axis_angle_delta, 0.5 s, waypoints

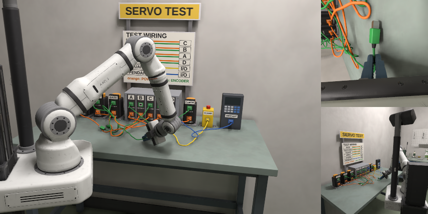R 429 337 28, -41 72 -56, 29 -48 -83, 4. Base. Camera 198 -933 557, 23 94 -27, 97 -23 2

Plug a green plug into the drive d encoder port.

position: 0.0 0.0 0.0; gripper: 2.4
base: 0.0 0.0 0.0
